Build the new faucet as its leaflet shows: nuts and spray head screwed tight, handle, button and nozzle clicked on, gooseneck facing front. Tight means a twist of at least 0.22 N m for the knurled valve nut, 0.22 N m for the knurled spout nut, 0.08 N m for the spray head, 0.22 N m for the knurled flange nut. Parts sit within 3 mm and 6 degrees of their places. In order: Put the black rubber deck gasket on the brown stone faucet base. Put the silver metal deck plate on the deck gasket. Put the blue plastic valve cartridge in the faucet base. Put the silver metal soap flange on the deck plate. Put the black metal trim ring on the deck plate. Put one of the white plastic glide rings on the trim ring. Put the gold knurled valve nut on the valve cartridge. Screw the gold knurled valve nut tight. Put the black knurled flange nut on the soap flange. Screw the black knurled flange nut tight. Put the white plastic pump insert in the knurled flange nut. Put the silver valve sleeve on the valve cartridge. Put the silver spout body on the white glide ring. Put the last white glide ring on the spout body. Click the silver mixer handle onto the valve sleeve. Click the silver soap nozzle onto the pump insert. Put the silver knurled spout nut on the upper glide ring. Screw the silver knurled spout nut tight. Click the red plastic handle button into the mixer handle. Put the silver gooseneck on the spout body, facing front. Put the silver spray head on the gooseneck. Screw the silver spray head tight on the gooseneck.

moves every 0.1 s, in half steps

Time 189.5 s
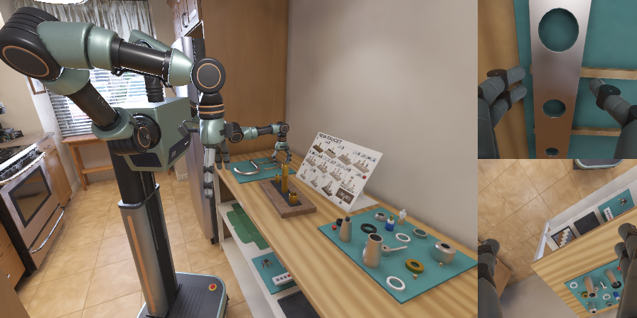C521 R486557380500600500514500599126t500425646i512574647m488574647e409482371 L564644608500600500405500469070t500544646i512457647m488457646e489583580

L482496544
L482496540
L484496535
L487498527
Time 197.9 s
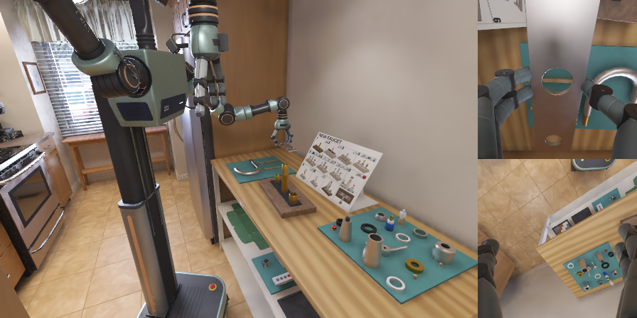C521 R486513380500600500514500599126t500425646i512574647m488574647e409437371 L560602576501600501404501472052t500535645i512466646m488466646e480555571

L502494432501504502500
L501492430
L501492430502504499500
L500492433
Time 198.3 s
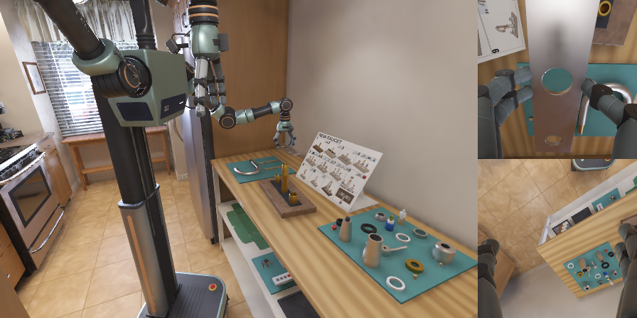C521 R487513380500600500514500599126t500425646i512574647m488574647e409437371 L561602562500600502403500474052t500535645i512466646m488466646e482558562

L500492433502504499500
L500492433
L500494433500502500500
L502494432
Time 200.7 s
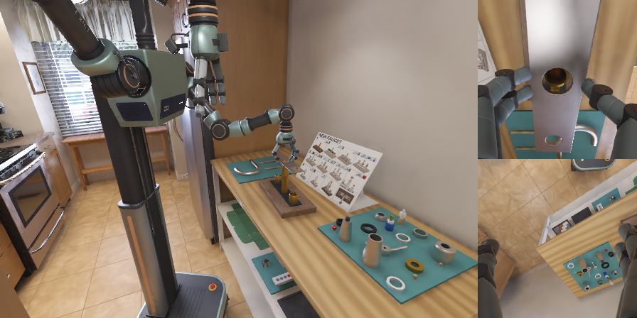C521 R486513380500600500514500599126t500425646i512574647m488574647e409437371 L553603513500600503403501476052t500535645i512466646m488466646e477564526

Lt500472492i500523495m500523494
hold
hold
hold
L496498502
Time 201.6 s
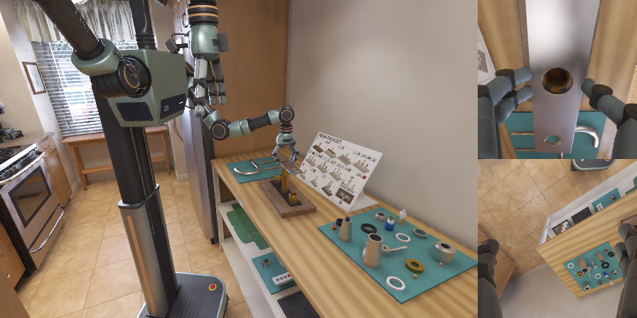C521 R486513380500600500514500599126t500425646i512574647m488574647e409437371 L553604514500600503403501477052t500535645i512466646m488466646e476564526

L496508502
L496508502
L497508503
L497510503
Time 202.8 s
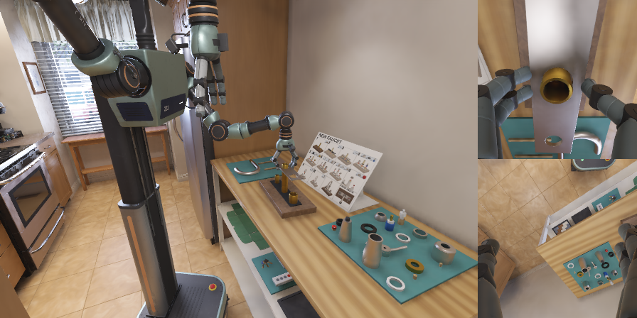C521 R486513380500600500514500599126t500425646i512574647m488574647e409437371 L553611514500600503403501477052t500534645i512466647m488466646e475565526

L496506502
L496508502
L496508502
L496508502
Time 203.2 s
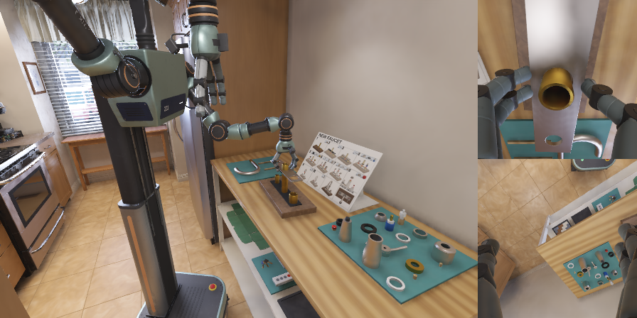C521 R486513380500600500514500599126t500425646i512574647m488574647e409437371 L553614514500600503403501477052t500534645i512466647m488466646e475565527

L496508502
L496508500
L496508500
L496508500
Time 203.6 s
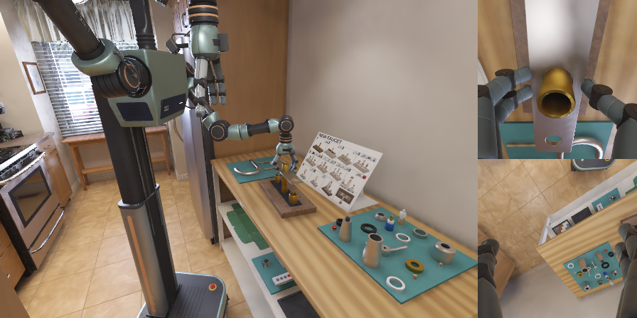C521 R486513380500600500514500599126t500425646i512574647m488574647e409437371 L553616514500600503403501477052t500534645i512466647m488466646e474566527

L496510500
L496510502
L496508502
L496506502
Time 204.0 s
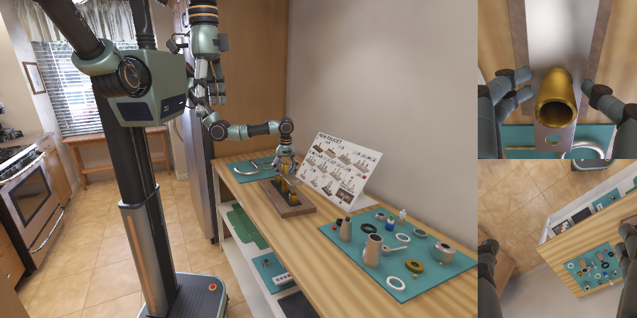C521 R486513380500600500514500599126t500425646i512574647m488574647e409437371 L553619514500600503403501477052t500534645i512466647m488466646e474566527

L494508500
L494508502
L496510502
L496492502
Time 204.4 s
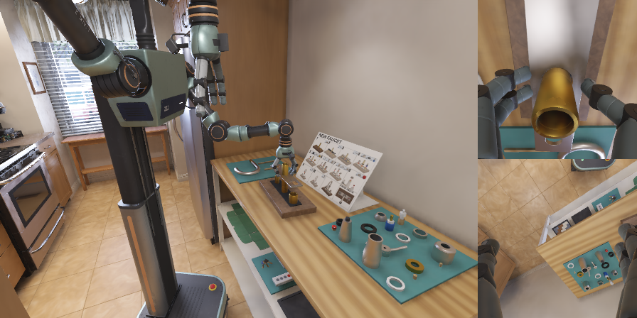C521 R486513380500600500514500599126t500425646i512574647m488574647e409437371 L553621514500600503403501477052t500534645i512465647m488465646e474566527

hold
hold
hold
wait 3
L496500502
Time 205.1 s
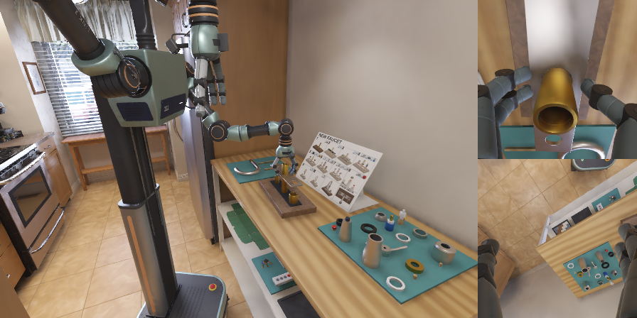C521 R486513380500600500514500599126t500425646i512574647m488574647e408437371 L553620514500600503403501477052t500534645i512465647m488465646e474566527

L498502501
L499504503
L499506503
L496508502
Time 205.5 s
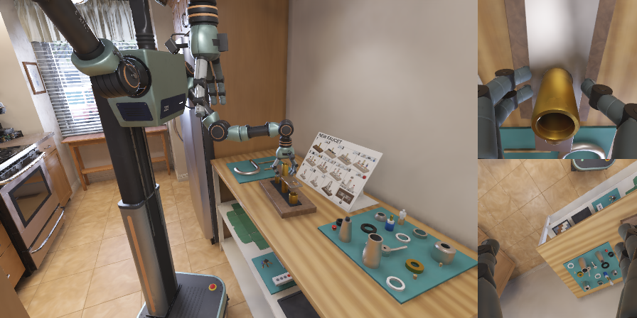C521 R486513380500600500514500599126t500425646i512574647m488574647e409437371 L553621514500600503403501477052t500534645i512465647m488466646e474566527

L498508501
L498508501
L498508501
L496508502
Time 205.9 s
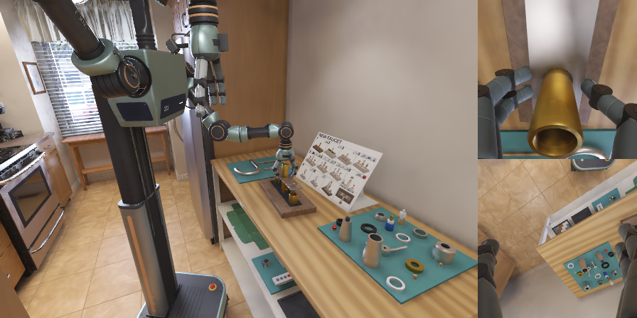C521 R486513380500600500514500599126t500425646i512574647m488574647e409437371 L553624514500600503403501477052t500534645i512466647m488466646e474566527

L496508502
L496508502
L496508502
L498506501
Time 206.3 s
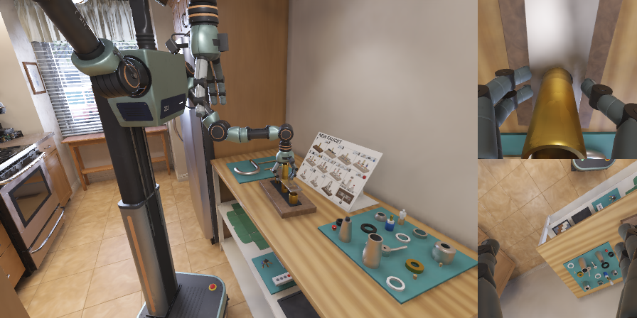C521 R486513380500600500514500599126t500425646i512574647m488574647e409437371 L553626514500600503403501477052t500534645i512465647m488466646e474566527

L498504501
L498502501
L498500501
hold
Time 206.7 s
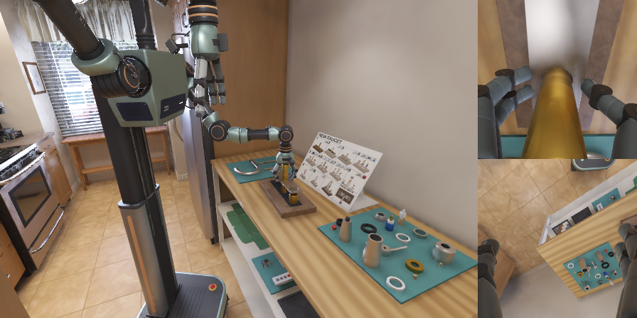C521 R486513380500600500514500599126t500425646i512574647m488574647e409437371 L553628514500600503403501477052t500534645i512465647m488466646e474566527

hold
L498498501t500475493i500521494m500522494
Lt500488498i500510498m500510498
Lt500501500i500499500m500499500
Lt500502500i500498500m500498500
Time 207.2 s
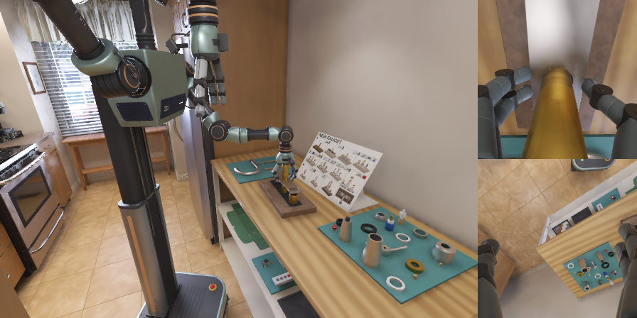C521 R486513380500600500514500599126t500425646i512574647m488574647e409437371 L553628514500600503403501477054t500536645i512465647m488465646e475566527

Lt500502500i500497500m500497500
Lt500504500i500496500m500496500
Lt500508500i500492500m500492500
hold
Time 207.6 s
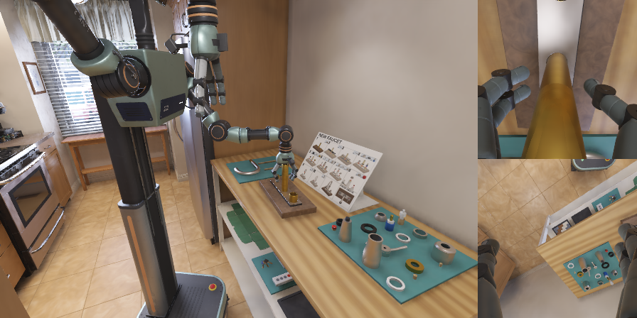C521 R486513379500600500514500599126t500425646i512574647m488574647e409437371 L553628513500600503403501477062t500540645i512461647m488461646e475566527

Lt500505500
Li500498500
L497498503
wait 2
L498482501
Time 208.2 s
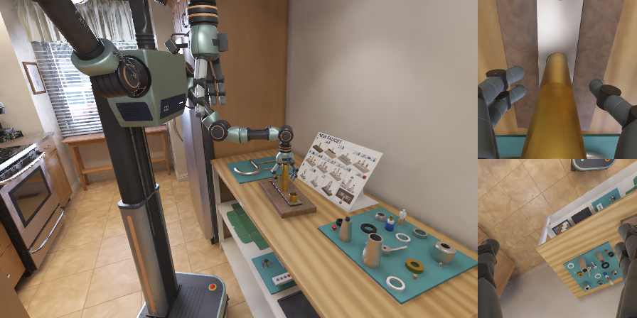C521 R486513380500600500514500599126t500425646i512574647m488574647e409437371 L553628514500600503403501477071t500544645i512456647m488456646e474566527

L498462501
L498442501
L496430502
L499424503
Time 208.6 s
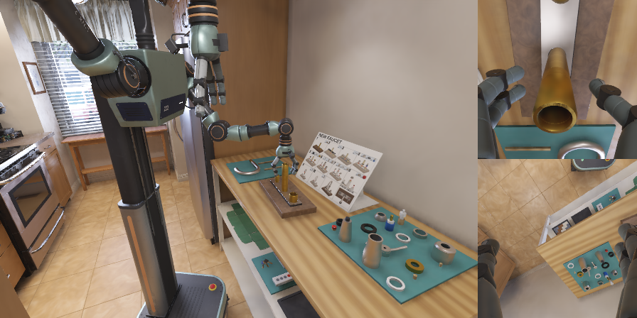C521 R486513380500600500514500599126t500425646i512574647m488574647e409437371 L553617513500600503403501477071t500545645i512456647m488456646e474566527

L497424503
L495430509502500499500
L491434515502502495500
L479456533503506486500
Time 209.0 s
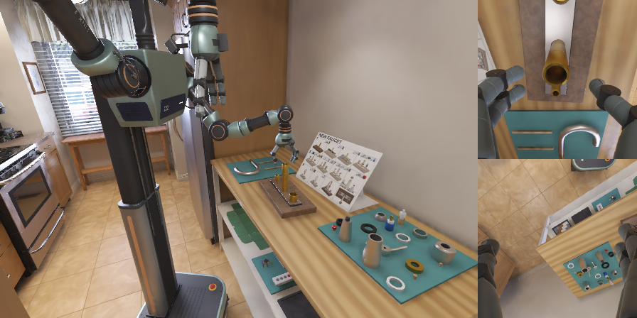C521 R486513380500600500514500599126t500425646i512574647m488574647e409437371 L552603515502600504403503478071t500545645i512456647m488456646e475565526

L466472549503508477500
L458486556502508473500
L459488558503508471500i500501500m500501500
L462498555504510472500
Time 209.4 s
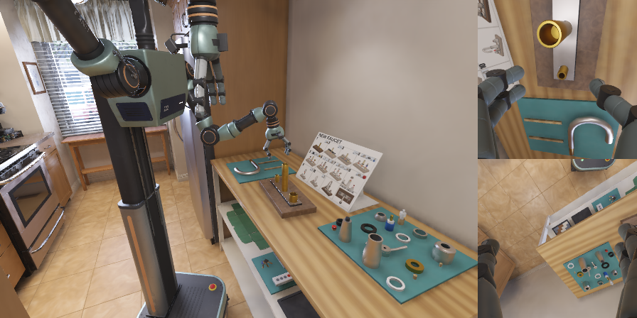C521 R486513380500600500514500599126t500425646i512574647m488574647e409437371 L545598525521598505404522484071t500545645i512456647m488456646e461573533

L466510553504510472500t500499500i500501500
L472520546504510472500t500496500i500503500m500503500
L474526541505508470500t500497500
L473526539503508471500t500494500i500504500m500505500
